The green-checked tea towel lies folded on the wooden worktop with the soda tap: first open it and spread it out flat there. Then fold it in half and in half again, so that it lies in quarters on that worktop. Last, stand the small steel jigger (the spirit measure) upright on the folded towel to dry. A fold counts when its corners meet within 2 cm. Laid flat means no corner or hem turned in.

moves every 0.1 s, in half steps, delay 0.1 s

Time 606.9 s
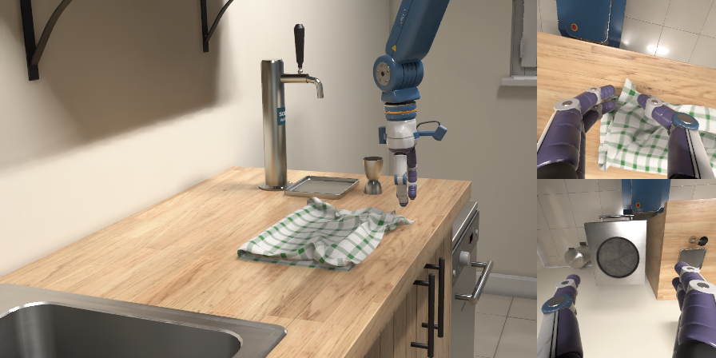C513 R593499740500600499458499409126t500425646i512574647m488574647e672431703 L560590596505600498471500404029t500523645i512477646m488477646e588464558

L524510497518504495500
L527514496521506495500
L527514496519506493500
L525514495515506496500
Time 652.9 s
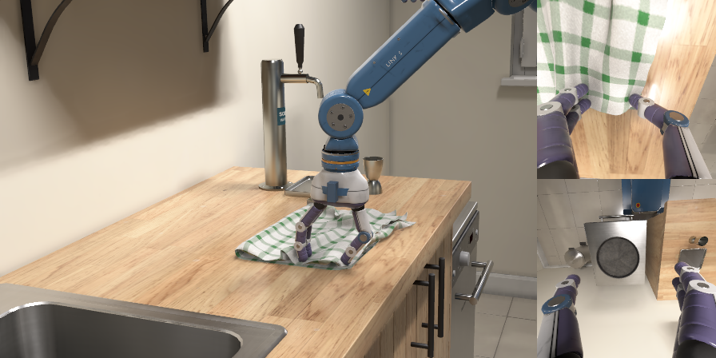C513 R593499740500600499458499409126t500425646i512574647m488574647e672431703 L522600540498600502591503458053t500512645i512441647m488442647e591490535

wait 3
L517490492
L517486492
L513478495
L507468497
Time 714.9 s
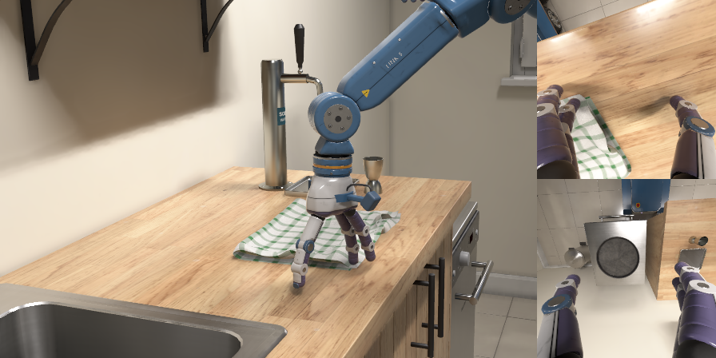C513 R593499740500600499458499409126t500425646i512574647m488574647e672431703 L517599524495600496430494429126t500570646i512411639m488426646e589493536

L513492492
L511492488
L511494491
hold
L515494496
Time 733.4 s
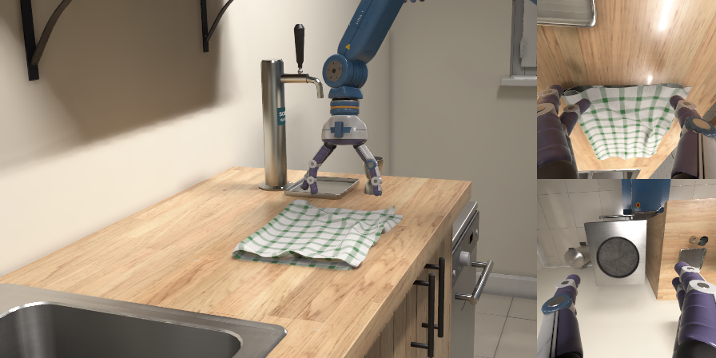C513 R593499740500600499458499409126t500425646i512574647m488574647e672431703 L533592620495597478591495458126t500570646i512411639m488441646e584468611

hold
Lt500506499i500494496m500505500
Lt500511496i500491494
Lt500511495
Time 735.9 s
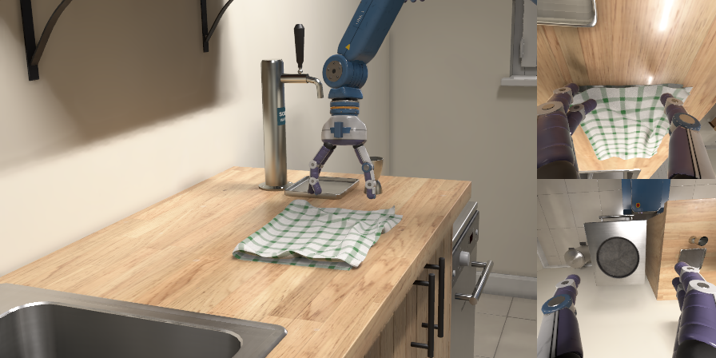C513 R593499740500600499458499409126t500425646i512574647m488574647e672431703 L533592620495597478591496458099t500555652i512428647m488450646e584468611

Lt500487501i500506501
Lt500490500i500507501
hold
L501496496500498500500t500494499i500506500
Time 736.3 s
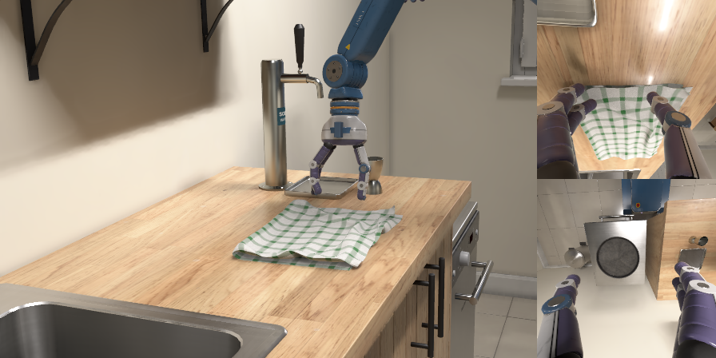C513 R593499740500600499458499409126t500425646i512574647m488574647e672431703 L533592620495597478591496458077t500538654i512436648m488450646e584468611

L491492496503498499500t500494498i500505500
L478488497507500500500t500493498i500505500
L465484498513500499500t500493497i500505499
L458482498516500498500t500492497i500505499
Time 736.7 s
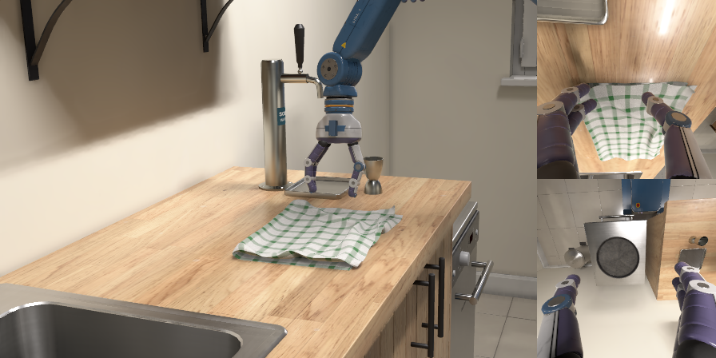C513 R593499740500600499458499409126t500425646i512574647m488574647e672431703 L529591621495598482591497458067t500530652i512442648m488450646e583468609

L456484497516500498500t500491496i500505499
L457486495514500500500t500491496i500505499
L457494495513500499500t500492496
L460500495512500496500
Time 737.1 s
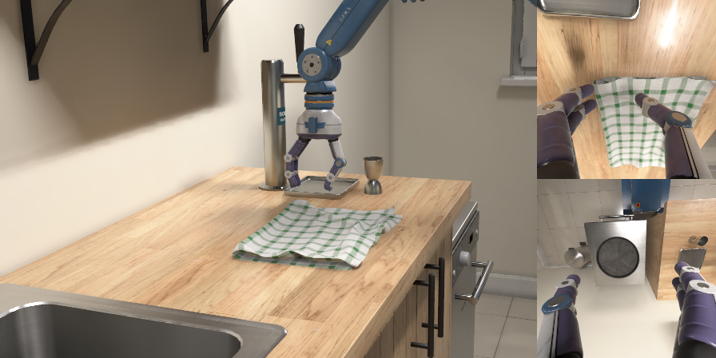C513 R593499740500600499458499409126t500425646i512574647m488574647e672431703 L519588621497600493591500458053t500519647i512449647m488450646e580470603

L467502495509500497500i500501500
L477502494508500498500
L489500495
hold
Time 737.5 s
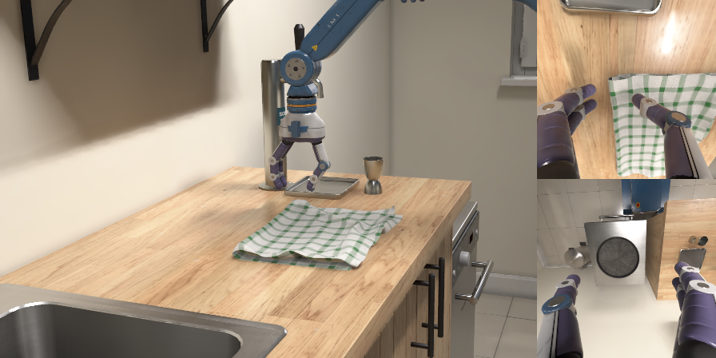C513 R593499740500600499458499409126t500425646i512574647m488574647e672431703 L512589621500600500591500458049t500516646i512450647m488450646e577476600

hold
hold
L505498496
hold
L505500496
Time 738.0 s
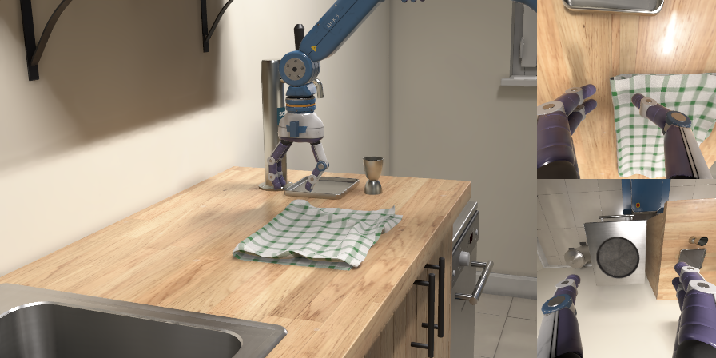C513 R593499740500600499458499409126t500425646i512574647m488574647e672431703 L512589621499600500591501458048t500516646i512450647m488450646e576477600

L504500498
hold
hold
hold
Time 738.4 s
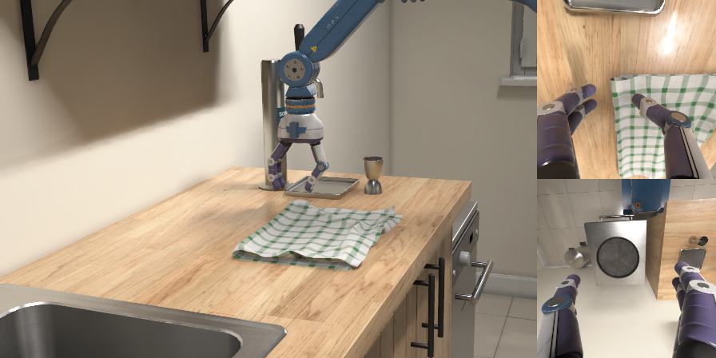C513 R593499740500600499458499409126t500425646i512574647m488574647e672431703 L512589621499600500591501458048t500516646i512451647m488450646e576477600

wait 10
L506508494
L509520494
L509528494
L507528493
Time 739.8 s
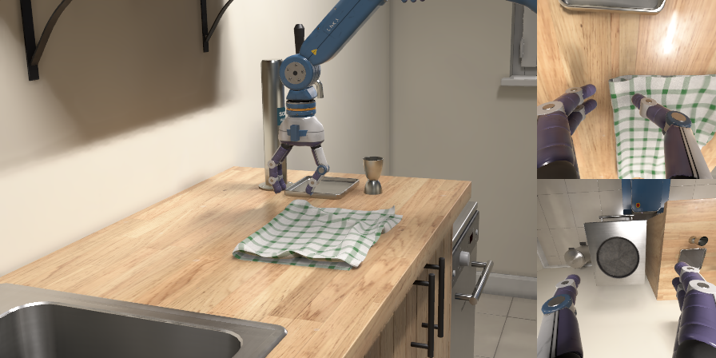C513 R593499740500600499458499409126t500425646i512574647m488574647e672431703 L512592621499600500591501458048t500516646i512451647m488450646e576478600

L506524494
L506518494
L505512496
L506508494
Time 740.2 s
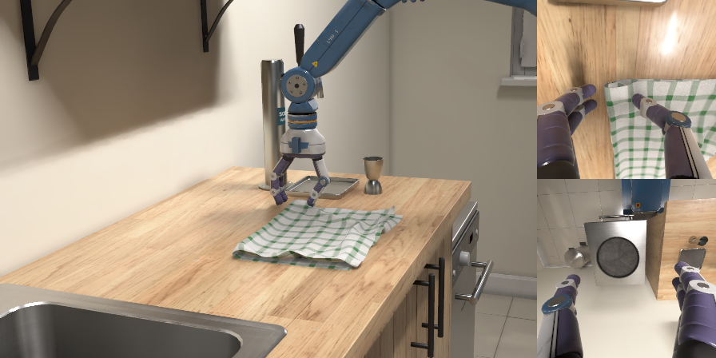C513 R593499740500600499458499409126t500425646i512574647m488574647e672431703 L513597621499600500591501458048t500516646i512451647m488450646e575482601

L506504494
hold
hold
hold
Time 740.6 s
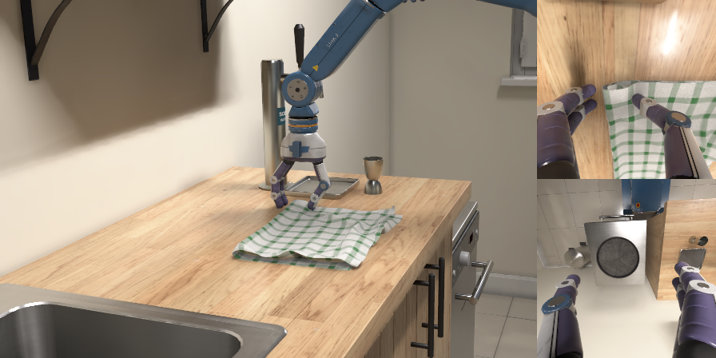C513 R593499740500600499458499409126t500425646i512574647m488574647e672431703 L513599621499600500591501458048t500516646i512451647m488450646e574483601

hold
hold
hold
L505496496
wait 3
Li500516500m500515500
Li500515500
Li500515500m500514500
L504496493i500512500m500512500
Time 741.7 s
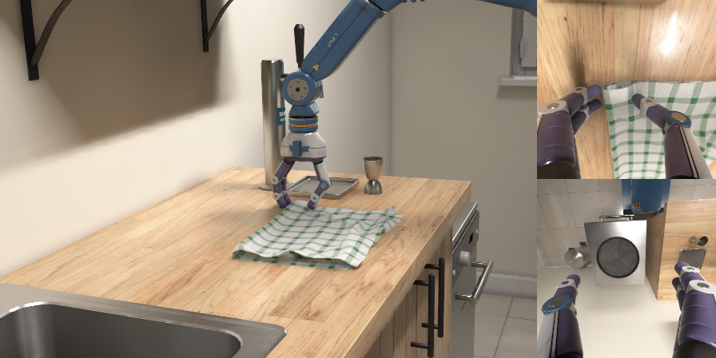C513 R593499740500600499458499409126t500425646i512574647m488574647e672431703 L513599621499600500591501458038t500516646i512461647m488460646e574483601

Li500511500m500511500
Lm500510500
Lm500506500
hold
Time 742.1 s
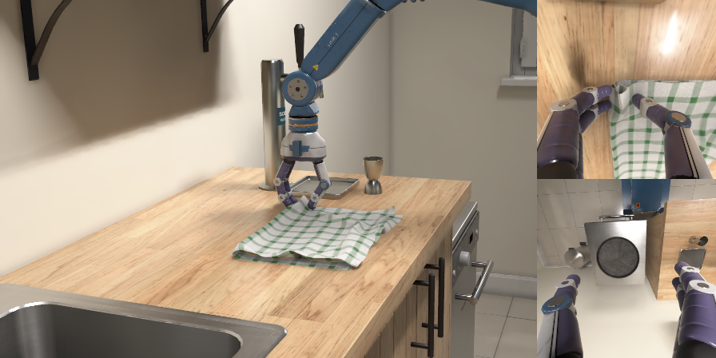C513 R593499740500600499458499409126t500425646i512574647m488574647e672431703 L513599621499600500591501458026t500516646i512473647m488472646e574483601

hold
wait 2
Li500509500m500509500
Li500512498m500512498
Li500513498m500512498
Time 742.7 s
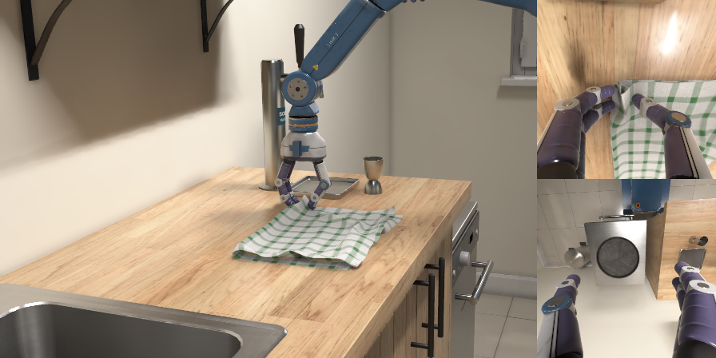C513 R593499740500600499458499409126t500425646i512574647m488574647e672431703 L513599621499600500591501458020t500516646i512478647m488479647e574483601

Li500513497m500513497
Li500512497m500512497
Li500511497m500511497
Lm500508498
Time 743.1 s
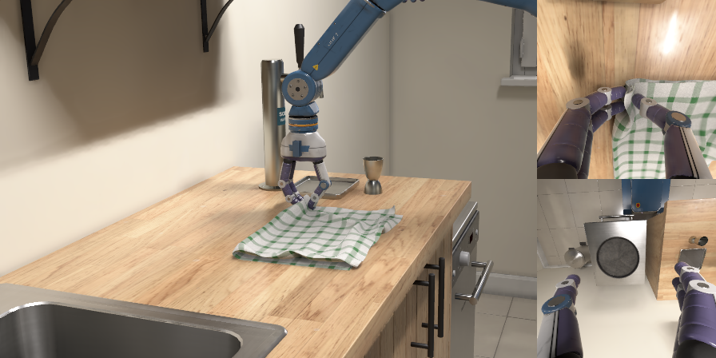C513 R593499740500600499458499409126t500425646i512574647m488574647e672431703 L513598621499600500591501458006t500516646i512493644m488493644e574483601

hold
hold
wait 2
L502498497
L498498499
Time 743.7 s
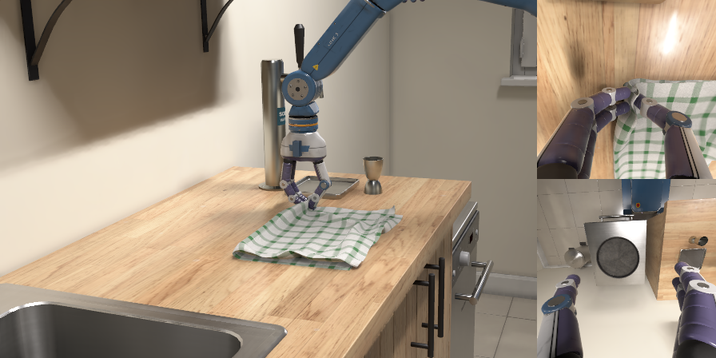C513 R593499740500600499458499409126t500425646i512574647m488574647e672431703 L513598621499600500591501458002t500517646i512498643m488498643e574483601

L496496499
L496496499
L493496500
L493498500
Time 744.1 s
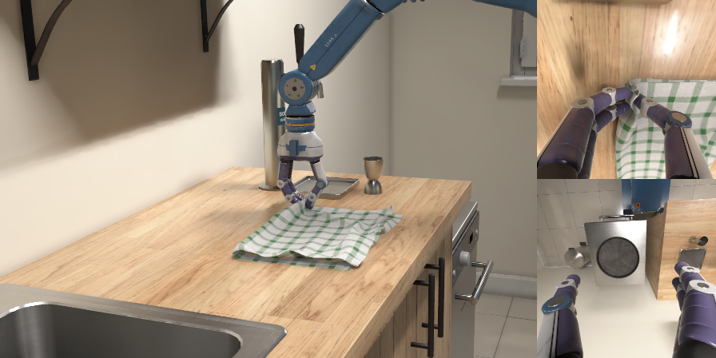C513 R593499740500600499458499409126t500425646i512574647m488574647e672431703 L511598622499600500591501458002t500517646i512498642m488498642e574484602

L496498499
L498496499
hold
hold
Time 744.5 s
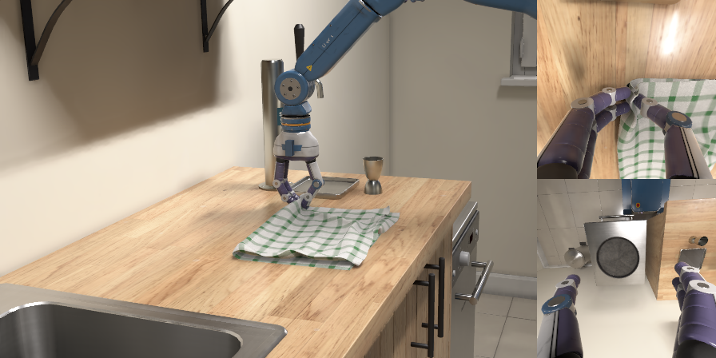C513 R593499740500600499458499409126t500425646i512574647m488574647e672431703 L509598622499600500591501458002t500517646i512498642m488498642e574486603

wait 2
L503498495
L502500497
L499500497
L499500497499500497500
L502502497
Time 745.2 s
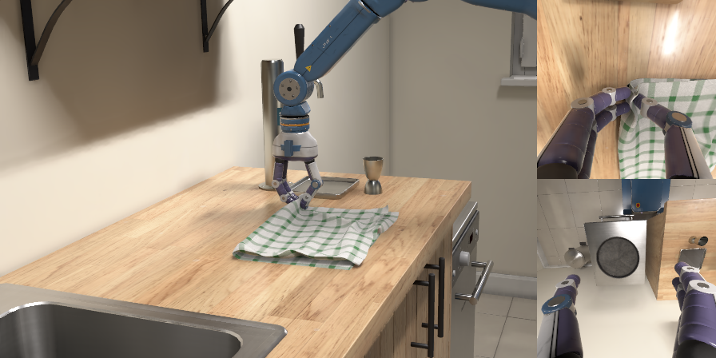C513 R593499740500600499458499409126t500425646i512574647m488574647e672431703 L509598623499600500591501458002t500517646i512498642m488498642e574487603

L505504496
L505502496
L508502496
hold
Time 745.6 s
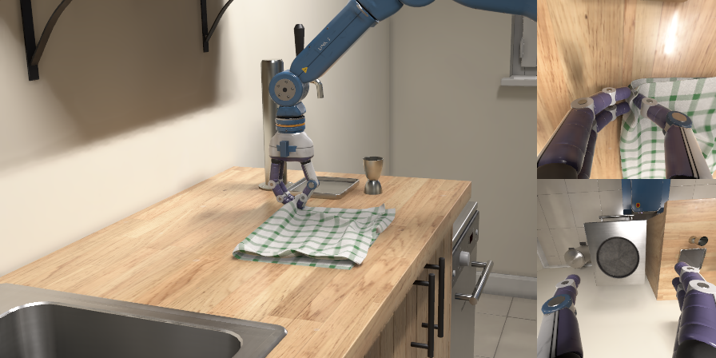C513 R593499740500600499458499409126t500425646i512574647m488574647e672431703 L507599623500600500591500458002t500517646i512498643m488498642e573489603

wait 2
Li500489504m500489504
Li500489503m500489503
Li500489502m500489502
Li500490501m500490501
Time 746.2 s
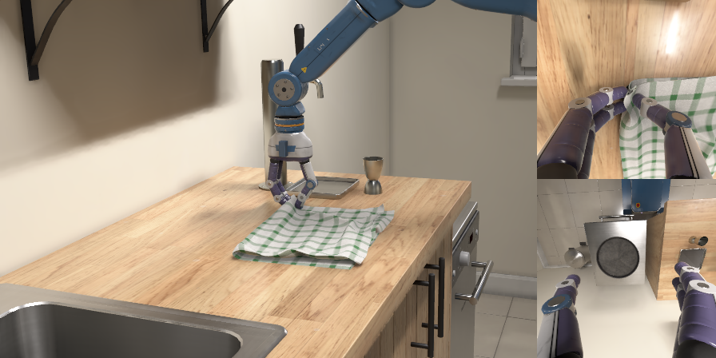C513 R593499740500600499458499409126t500425646i512574647m488574647e672431703 L506599623500600500591500458008t500516646i512491645m488492645e573489603

Li500489501m500489501
Li500489501m500489501
Li500489501m500489501
Li500490500m500489500
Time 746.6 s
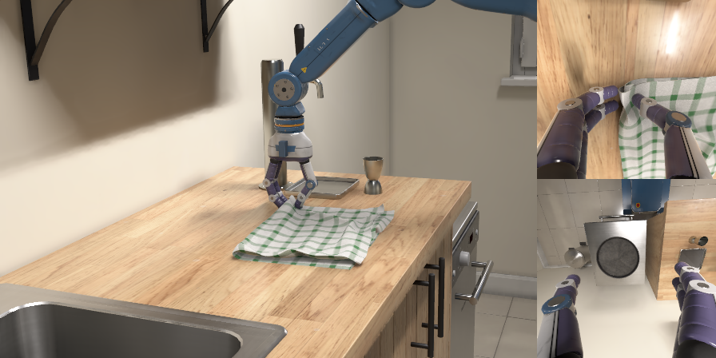C513 R593499740500600499458499409126t500425646i512574647m488574647e672431703 L506599623500600500591500458020t500516646i512479646m488480646e573489603

Li500493500m500492500
hold
hold
hold
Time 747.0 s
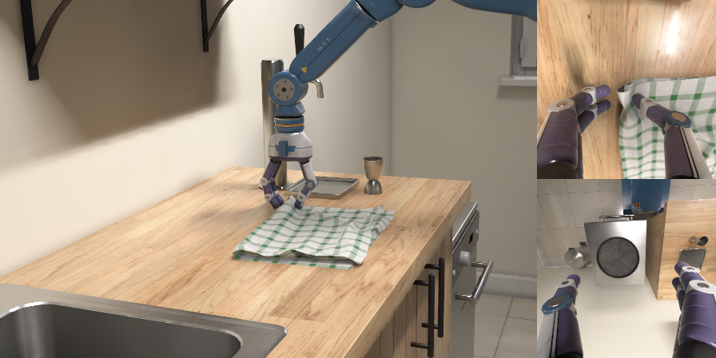C513 R593499740500600499458499409126t500425646i512574647m488574647e672431703 L506599623500600500591500458030t500516646i512469647m488469646e573489603

L513496495
L513488495
L513478495
L516474494
L519470496498498499500
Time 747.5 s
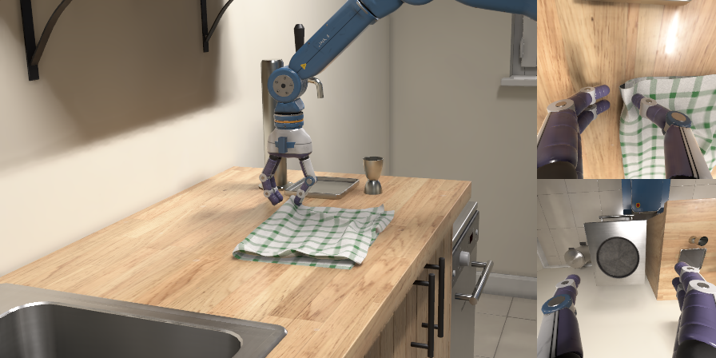C513 R593499740500600499458499409126t500425646i512574647m488574647e672431703 L506596623500600500591501458030t500516646i512469647m488469646e573487603

L527470499497498501500
L537474503493500503500
L548484504488500504500
L554492505480500508500
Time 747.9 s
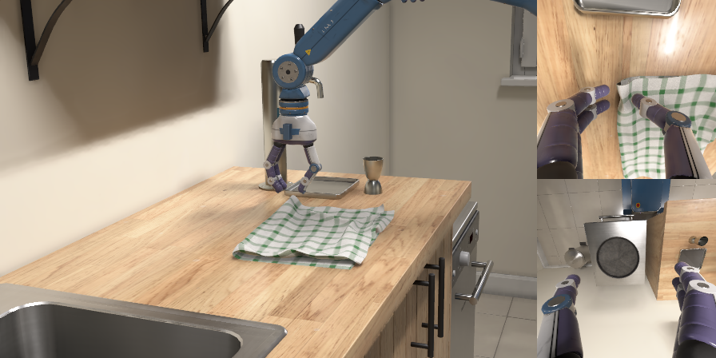C513 R593499740500600499458499409126t500425646i512574647m488574647e672431703 L510590624498600499591501458030t500516646i512469647m488469646e576480603

L553498507478500512500
L547502505479500510500
L539502502483500508500
L524500500489500505500
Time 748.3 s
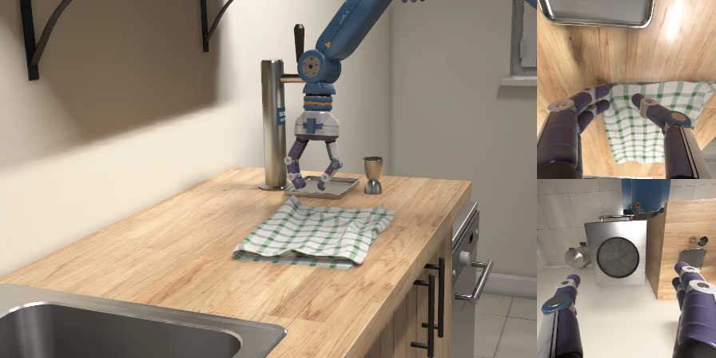C513 R593499740500600499458499409126t500425646i512574647m488574647e672431703 L520590626492598485591501458030t500516646i512469647m488469646e581472610

hold
L505498496
hold
L506498494500498500500t500514500i500502500m500502500
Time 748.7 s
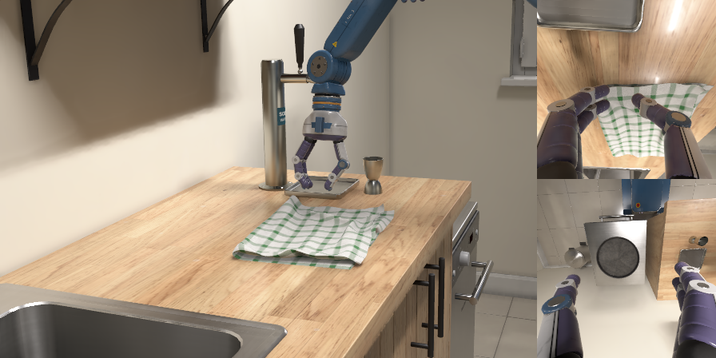C513 R593499740500600499458499409126t500425646i512574647m488574647e672431703 L522590626490597480591501458030t500516646i512469647m488469646e583471613

L517496490503488499500t500523500i500493500m500493500
L532496481507478500500t500521500
L547494474511470498500
L556494468514466497500
